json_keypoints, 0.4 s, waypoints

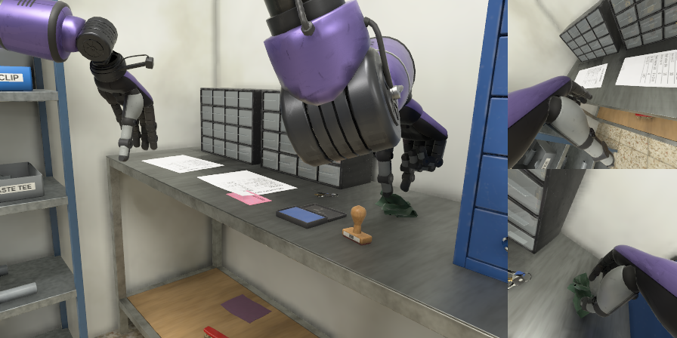R 679 -771 948, -2 1 -100, 67 -74 -1, 33, tips 26 41 218, 32 124 219, 6 76 129, -17 70 116, -38 68 105. L 764 -25 1008, 0 0 -100, -100 0 0, 168, tips 26 19 216, 37 -182 218, 7 -183 219, -22 -184 213, -49 -181 180. Camera -349 -502 1207, 97 11 -22, 11 -99 1
{"right": {"points": [681.2, -771.3, 1067.6, 661.7, -751.0, 948.0, 697.0, -790.4, 947.2], "thumb": [26.3, 40.6, 217.8], "index": [32.2, 123.6, 218.9], "middle": [5.6, 75.7, 129.5], "ring": [-17.3, 70.2, 115.9], "little": [-37.7, 68.1, 104.5]}, "left": {"points": [764.1, -25.1, 1128.4, 670.1, -25.3, 1008.4, 858.1, -25.2, 1008.3], "thumb": [26.4, 18.6, 216.2], "index": [36.8, -182.5, 218.3], "middle": [7.0, -183.1, 219.2], "ring": [-21.9, -183.9, 212.8], "little": [-49.0, -180.8, 180.0]}}

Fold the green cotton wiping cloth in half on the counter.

{"right": {"points": [681.2, -770.4, 1059.2, 661.3, -748.9, 939.5, 698.5, -790.5, 938.9], "thumb": [26.3, 38.6, 217.8], "index": [35.4, 125.7, 220.0], "middle": [4.6, 75.9, 129.8], "ring": [-17.4, 70.3, 116.5], "little": [-37.1, 68.1, 104.9]}, "left": {"points": [764.3, -24.9, 1128.3, 670.3, -25.1, 1008.2, 858.3, -25.0, 1008.3]}}
